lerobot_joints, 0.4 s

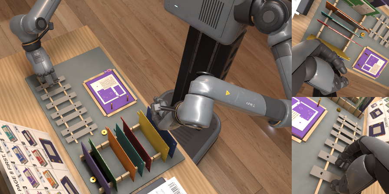R joints 15 71 -28 96 100 -63 -55, 492 -362 61, -11 -4 -99, 41 91 -8, 29, tips 16 24 123, 26 70 125, 6 70 124, -13 40 66. L joints 30 57 -23 125 99 -91 111, 432 85 257, -50 -79 -36, -34 -20 92, 5, tips 17 -36 124, 24 -58 124, 6 -58 124, -14 -58 121. Torso joints 730. Camera 903 357 1091, -47 -31 -83, -63 77 6
{"right_j1.pos": 15.0, "right_j2.pos": 71.1, "right_j3.pos": -27.7, "right_j4.pos": 96.5, "right_j5.pos": 100.0, "right_j6.pos": -62.5, "right_j7.pos": -54.5, "right_grip.pos": 31, "right_thumb_x.pos": 16.3, "right_thumb_y.pos": 23.7, "right_thumb_z.pos": 123.5, "right_index_x.pos": 25.6, "right_index_y.pos": 69.6, "right_index_z.pos": 124.8, "right_middle_x.pos": 5.6, "right_middle_y.pos": 69.7, "right_middle_z.pos": 124.4, "right_ring_x.pos": -13.1, "right_ring_y.pos": 40.1, "right_ring_z.pos": 66.3, "left_j1.pos": 29.8, "left_j2.pos": 57.3, "left_j3.pos": -23.3, "left_j4.pos": 124.5, "left_j5.pos": 99.0, "left_j6.pos": -91.4, "left_j7.pos": 111.2, "left_grip.pos": 6, "left_thumb_x.pos": 16.7, "left_thumb_y.pos": -35.8, "left_thumb_z.pos": 123.6, "left_index_x.pos": 24.5, "left_index_y.pos": -57.6, "left_index_z.pos": 124.3, "left_middle_x.pos": 5.6, "left_middle_y.pos": -57.9, "left_middle_z.pos": 124.5, "left_ring_x.pos": -13.5, "left_ring_y.pos": -57.9, "left_ring_z.pos": 121.3, "t1.pos": 729.9}

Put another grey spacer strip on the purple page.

{"right_j1.pos": 14.8, "right_j2.pos": 67.8, "right_j3.pos": -26.1, "right_j4.pos": 91.3, "right_j5.pos": 103.2, "right_j6.pos": -64.3, "right_j7.pos": -70.2, "right_grip.pos": 31, "right_thumb_x.pos": 16.4, "right_thumb_y.pos": 23.5, "right_thumb_z.pos": 123.5, "right_index_x.pos": 25.9, "right_index_y.pos": 70.0, "right_index_z.pos": 124.8, "right_middle_x.pos": 5.6, "right_middle_y.pos": 69.5, "right_middle_z.pos": 124.4, "right_ring_x.pos": -13.4, "right_ring_y.pos": 40.9, "right_ring_z.pos": 65.6, "left_j1.pos": 29.8, "left_j2.pos": 57.3, "left_j3.pos": -23.3, "left_j4.pos": 124.6, "left_j5.pos": 99.0, "left_j6.pos": -91.4, "left_j7.pos": 111.2, "left_grip.pos": 6, "left_thumb_x.pos": 17.3, "left_thumb_y.pos": -36.4, "left_thumb_z.pos": 123.2, "left_index_x.pos": 24.3, "left_index_y.pos": -57.0, "left_index_z.pos": 124.5, "left_middle_x.pos": 5.6, "left_middle_y.pos": -58.0, "left_middle_z.pos": 124.5, "left_ring_x.pos": -13.9, "left_ring_y.pos": -57.8, "left_ring_z.pos": 121.3, "t1.pos": 729.9}
